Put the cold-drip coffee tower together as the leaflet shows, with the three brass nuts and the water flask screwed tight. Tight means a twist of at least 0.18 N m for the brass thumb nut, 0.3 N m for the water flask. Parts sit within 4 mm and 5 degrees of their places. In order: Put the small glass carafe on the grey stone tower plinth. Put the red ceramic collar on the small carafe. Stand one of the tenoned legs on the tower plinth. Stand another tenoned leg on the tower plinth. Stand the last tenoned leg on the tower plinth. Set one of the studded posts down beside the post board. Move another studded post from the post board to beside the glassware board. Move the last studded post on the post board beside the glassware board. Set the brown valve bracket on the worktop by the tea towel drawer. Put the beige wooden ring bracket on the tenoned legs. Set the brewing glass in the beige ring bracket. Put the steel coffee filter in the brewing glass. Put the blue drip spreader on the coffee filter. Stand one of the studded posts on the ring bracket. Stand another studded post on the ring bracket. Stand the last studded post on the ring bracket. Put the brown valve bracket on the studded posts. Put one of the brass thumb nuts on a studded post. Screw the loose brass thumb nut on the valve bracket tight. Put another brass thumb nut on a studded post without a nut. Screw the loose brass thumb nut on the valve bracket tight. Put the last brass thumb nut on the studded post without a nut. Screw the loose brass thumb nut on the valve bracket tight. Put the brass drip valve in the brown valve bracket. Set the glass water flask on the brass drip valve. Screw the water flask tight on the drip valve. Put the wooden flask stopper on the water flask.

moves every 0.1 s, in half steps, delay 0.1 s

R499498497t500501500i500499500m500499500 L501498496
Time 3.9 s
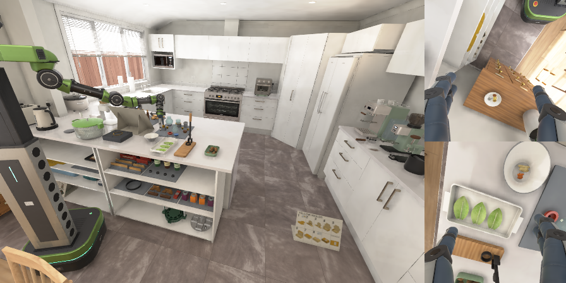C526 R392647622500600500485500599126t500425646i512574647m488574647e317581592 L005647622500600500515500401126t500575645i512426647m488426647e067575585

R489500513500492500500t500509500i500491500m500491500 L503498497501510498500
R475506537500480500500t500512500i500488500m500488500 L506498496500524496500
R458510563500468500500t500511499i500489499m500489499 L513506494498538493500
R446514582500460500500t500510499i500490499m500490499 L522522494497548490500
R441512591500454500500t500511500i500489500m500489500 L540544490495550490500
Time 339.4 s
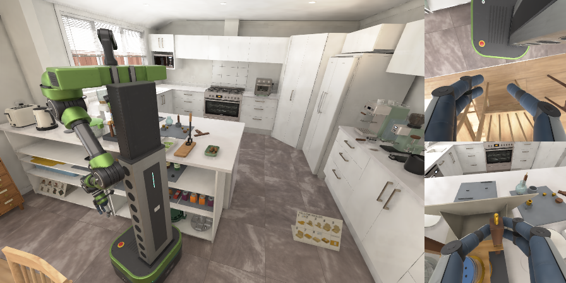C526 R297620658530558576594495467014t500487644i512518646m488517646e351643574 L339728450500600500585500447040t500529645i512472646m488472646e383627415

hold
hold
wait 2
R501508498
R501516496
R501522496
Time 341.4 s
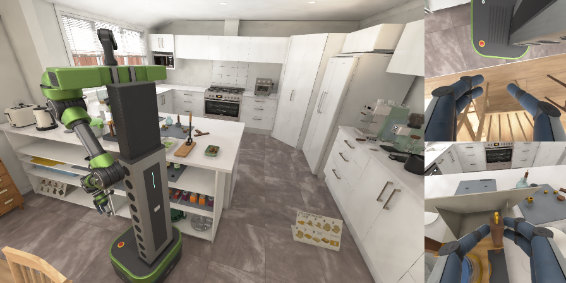C526 R297625658530558576594495467021t500483644i512521646m488521646e353645572 L339728450500600500585500447040t500529645i512472646m488472646e383627415

hold
Ri500502500m500502500
R501494498t500498500
R501468498
R501438498t500496500i500504500m500503500
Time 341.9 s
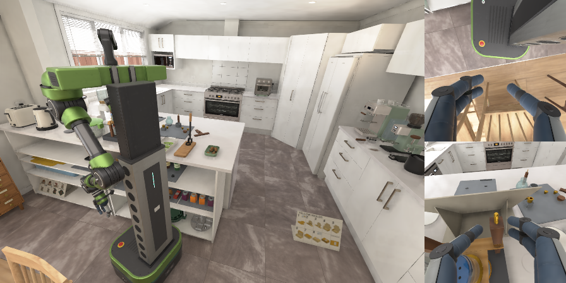C526 R297625658530558576594495467043t500470645i512529646m488530647e353645572 L339728450500600500585500447040t500529645i512472646m488472646e383627415

R503408499
R509398506m500503500
R537418532500498500500i500501500
R566448561
R594482584500498500500
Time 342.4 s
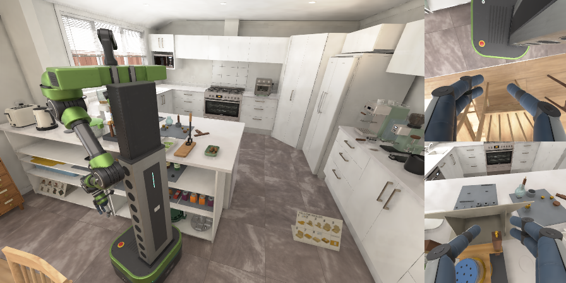C526 R298610659529558576594496467050t500466645i512533646m488533646e347640577 L339728450500600500585500447040t500529645i512472646m488472646e383627415

R607500594
R612514598501498503500
R610520597
R608524596501498503500
R606526596
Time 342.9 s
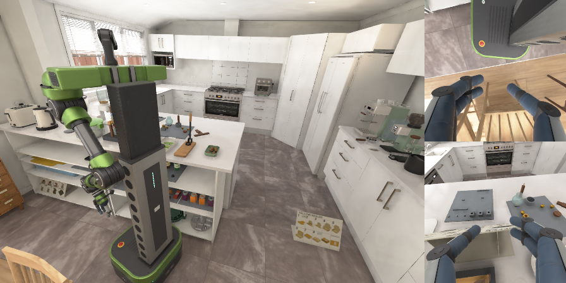C526 R317610676528558576595496468050t500466645i512533646m488533646e356641585 L339728450500600500585500447040t500529645i512472646m488472646e383627415

R607526594502498501500
R607526594502498501500
R606526596
R607526598501498503500
R606524598
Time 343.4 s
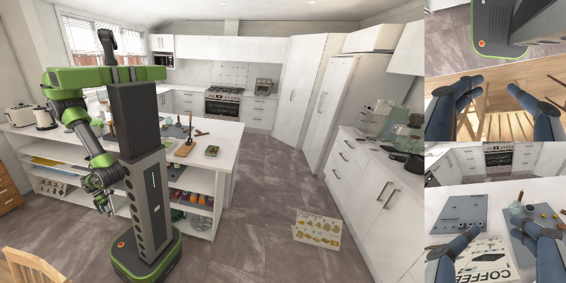C526 R337615695527558577595497469050t500466645i512533646m488533646e367642591 L339728450500600500585500447040t500529645i512472646m488472646e383627415

R608522596
R606520596502498501500
R606520596
R606522596502496501500
R606522596
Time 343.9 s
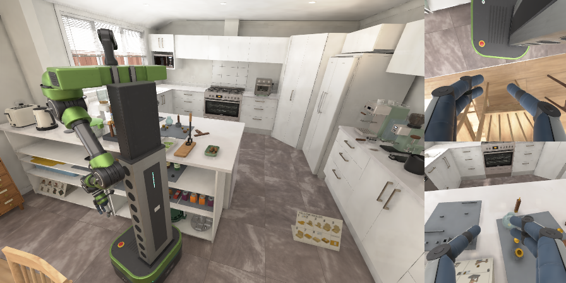C526 R358620715525558577596498470050t500466645i512533646m488533646e376639599 L339728450500600499585500447040t500529645i512472646m488472646e383627415

R607522594
R606522591502498501500
R607522589
R606522591501498503500
R607520594
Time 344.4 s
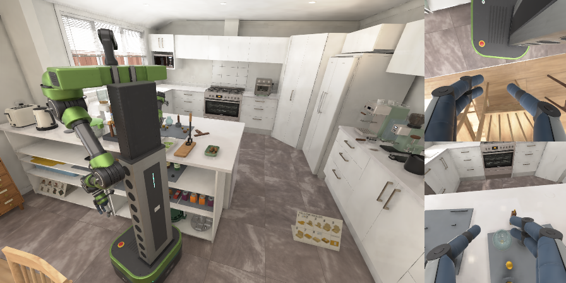C526 R379625733524558578596498472050t500466645i512533646m488533646e386633609 L339728450500600499585500447040t500529645i512472646m488472646e383627415

R607520594501498503500
R603518592
R597514586502498501500
R584510576
R568508561500498500500
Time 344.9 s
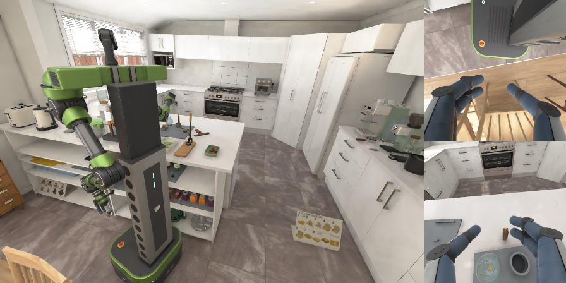C526 R399629752522558578596500473050t500466645i512533646m488533646e395621621 L339728450500600499585500447040t500529645i512472646m488472646e383627415

R545504539500498500500
R525500518
hold
hold
R499498497
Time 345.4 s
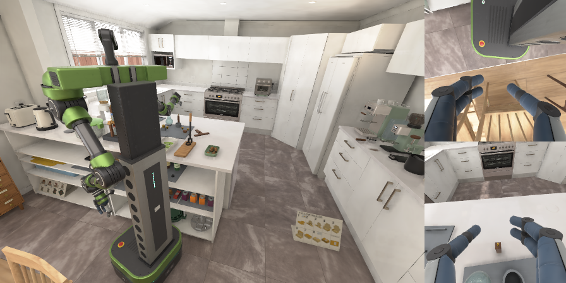C526 R408631760521558579597500474050t500466645i512533646m488533646e400611627 L339728450500600499585500447040t500529645i512472646m488472646e383627415

hold
hold
R499506497e500508500 L499510497e499510497
R499522497e500524500 L499524497e499524497
R499542497e500540500 L499544497e498542499
R499560497e500552500 L499562497e496556500
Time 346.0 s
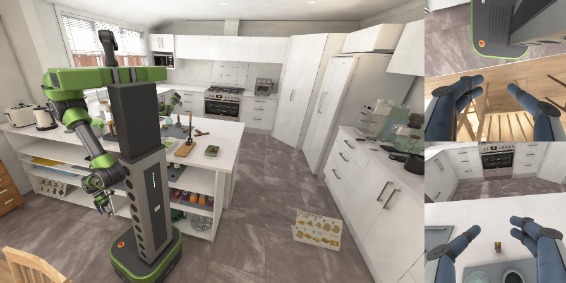C526 R408633760521558579597500474050t500466645i512533646m488533646e400612627 L339730450500600499585500447040t500529645i512472646m488472646e383628415

R499566497e500558500 L499568497e496560500
R499562497e500558500 L499566497e497560501
R499558497e500556500 L499560497e498558499
R501552498e502554501 L499556497e501556498
R501548496e501554503 L499550497e501554496
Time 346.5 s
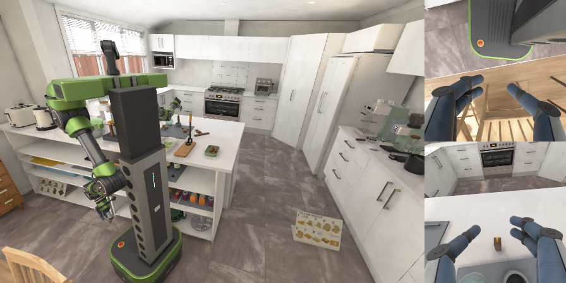C526 R408645761521558579597500474050t500466645i512533646m488533646e400623627 L339742450500600499585500447040t500529645i512472646m488472646e383639416

R501534496e501546503 L501536496e504544495
L501520496
R499504497
hold
R499498497
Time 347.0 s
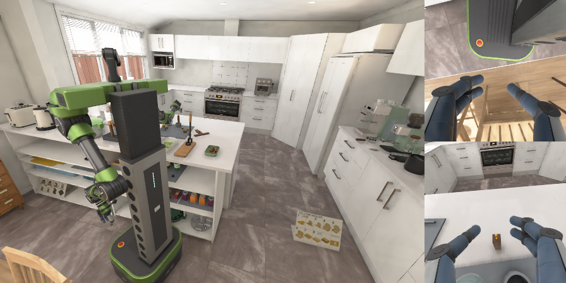C526 R408651760521558579597500474050t500466645i512533646m488533646e400631627 L340748450500600499585500447040t500529645i512472646m488472646e383647415

hold
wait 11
R499518497502504501500
R500540500502508501500
R498560499
R500566500
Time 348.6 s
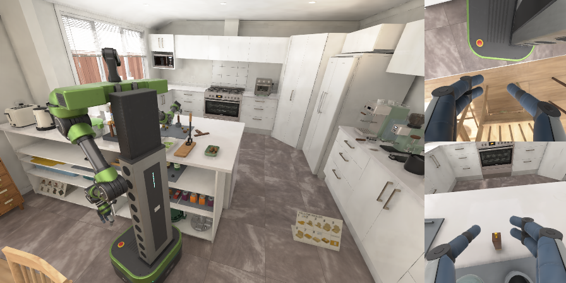C526 R408654761523557579596500472050t500466645i512533646m488533646e400631627 L340748450500600499585500447040t500529645i512472646m488472646e383647415

R501568498
R501566496
R501556496
R500544496
R500528496
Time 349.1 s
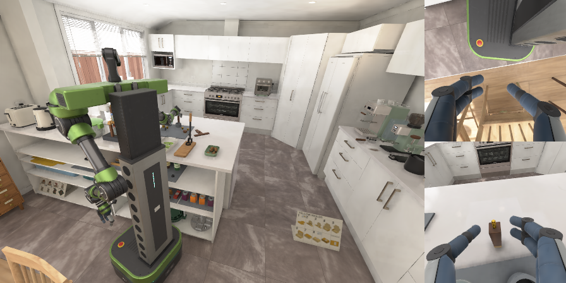C526 R408667761524557578596500471050t500466645i512533646m488533646e399632626 L340748450500600499585500447040t500529645i512472646m488472646e383647415

hold
hold
Rt500504500i500496500m500496500
Rt500505500i500495500m500495500
Rt500505500i500495500
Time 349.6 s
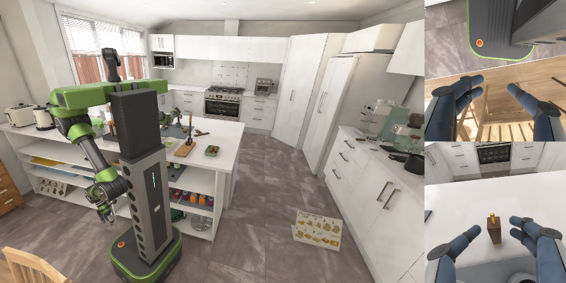C526 R408670761524557578596500471046t500468645i512531646m488531646e399632626 L340748450500600499585500447040t500529645i512472646m488472646e383647415

Rt500505500i500495500m500495500
Rt500505500i500495500m500495500
Rt500505500i500495500m500495500
Rt500505500i500495500m500495500
Rt500505500i500495500m500495500
